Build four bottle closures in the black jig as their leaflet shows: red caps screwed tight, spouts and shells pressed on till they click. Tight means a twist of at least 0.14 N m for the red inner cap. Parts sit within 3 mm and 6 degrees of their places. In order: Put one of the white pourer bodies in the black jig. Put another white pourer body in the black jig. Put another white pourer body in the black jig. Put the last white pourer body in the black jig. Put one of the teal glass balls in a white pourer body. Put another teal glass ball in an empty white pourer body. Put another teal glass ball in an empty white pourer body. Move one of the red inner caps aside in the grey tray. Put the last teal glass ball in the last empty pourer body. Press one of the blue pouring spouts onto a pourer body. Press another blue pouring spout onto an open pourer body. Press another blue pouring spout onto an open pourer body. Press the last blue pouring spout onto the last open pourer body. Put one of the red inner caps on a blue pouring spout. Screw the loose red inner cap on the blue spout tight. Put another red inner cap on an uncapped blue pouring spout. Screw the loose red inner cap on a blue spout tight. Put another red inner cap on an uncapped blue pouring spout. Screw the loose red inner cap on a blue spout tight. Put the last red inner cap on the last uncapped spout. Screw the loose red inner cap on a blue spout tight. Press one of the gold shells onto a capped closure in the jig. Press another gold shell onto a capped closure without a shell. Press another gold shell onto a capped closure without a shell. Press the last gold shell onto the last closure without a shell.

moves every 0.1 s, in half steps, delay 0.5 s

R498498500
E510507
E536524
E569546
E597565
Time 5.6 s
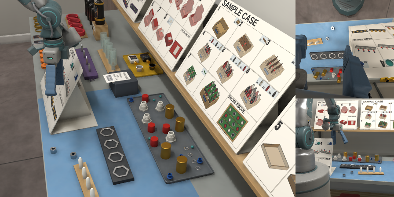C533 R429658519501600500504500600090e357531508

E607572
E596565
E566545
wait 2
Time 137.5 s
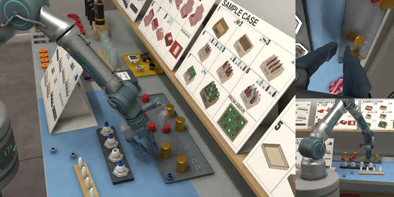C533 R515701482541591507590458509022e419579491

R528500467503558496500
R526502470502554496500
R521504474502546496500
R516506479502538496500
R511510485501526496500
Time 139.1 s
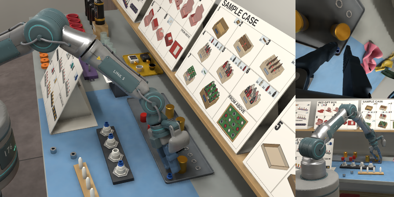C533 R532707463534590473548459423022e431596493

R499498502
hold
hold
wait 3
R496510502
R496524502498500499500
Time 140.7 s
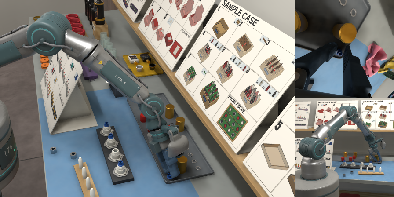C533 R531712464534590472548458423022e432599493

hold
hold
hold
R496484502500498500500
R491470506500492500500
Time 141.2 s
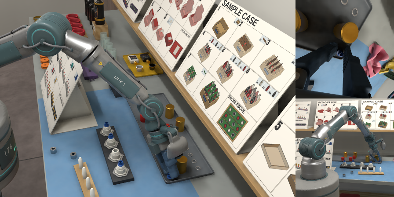C533 R531713464535590473547458423014e432599493

R480458510500478500500
R466456515500466500500
R458456520500454500500
R453460524501448501500
R453466525501446502500
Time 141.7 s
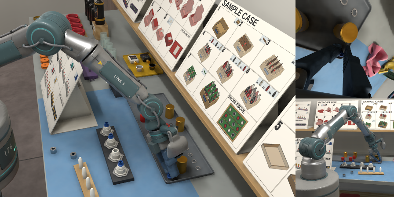C533 R531711464535590473548458423012e432598493

R454468526503446500500
R452472525503446501500
R450472525503444501500
R448476527503442501500
R447478529502442500500
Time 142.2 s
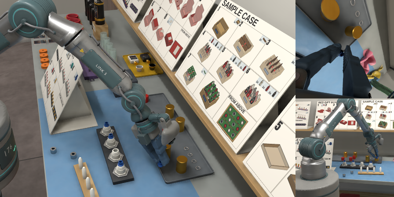C533 R522701469543589487573457446012e423584491

R447482529502442500500
R447486527502440500500
R446490528504440502500
R444494528504442503500
R444496527502442501500
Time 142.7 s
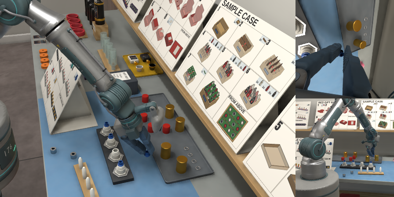C533 R509694475543590509590458488012e413574488

R443500526502442501500
R445502525502444501500
R450504523502448501500
R455508519502454501500
R462512515501462501500
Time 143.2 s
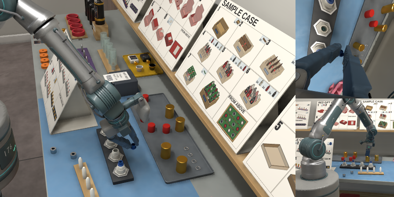C533 R496692482533590530584458534012e408570484

R475520510501476502500
R486526508500486500500
R493524504498494501500
R495516503
R498506501
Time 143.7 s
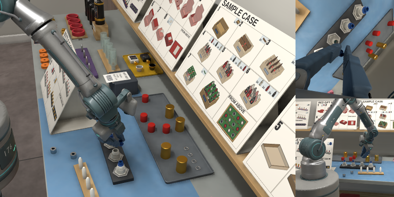C533 R483694487516589542560457568012e408570483

hold
R498498501
hold
hold
hold
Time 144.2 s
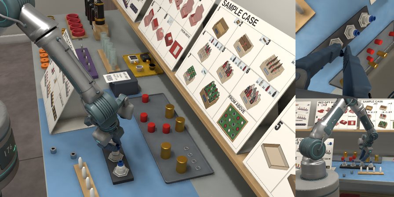C533 R481700488512590543554458573012e411573482

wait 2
R494498506
R489502509
R489506509
R492508505
R495510503
R497512502
R497514502
R497512502
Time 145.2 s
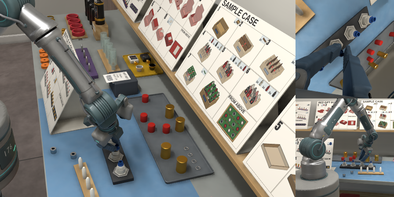C533 R480700489512590543554458573012e411573482

hold
R498510501
hold
hold
R497504502
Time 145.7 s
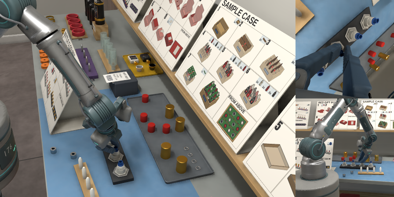C533 R479703489512590543554458573012e412574482

R497498502500500500514
R497498502500500500510
hold
hold
R498498501
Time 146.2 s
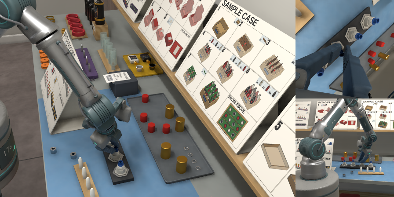C533 R479703489512590543553458573011e412574482

hold
hold
hold
hold
R499482503
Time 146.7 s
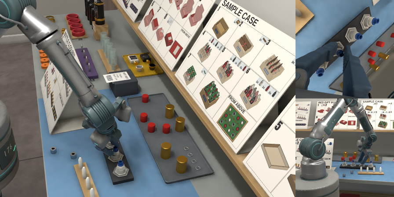C533 R479703489512590543553458573022e412574482

R502468506500498500500
R504460517498494501500
R507462531494486501516
R516472553488472503500
R523482577483460503500
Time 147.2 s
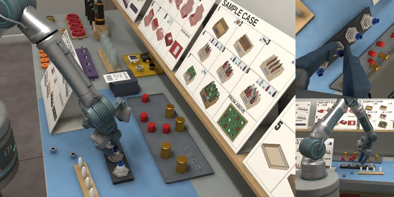C533 R479703489512590543553458573022e412574482

R529494593480452501500
R530498600480448499500
R531504601478448496500
R533508599478448494500
R534516599481450492500
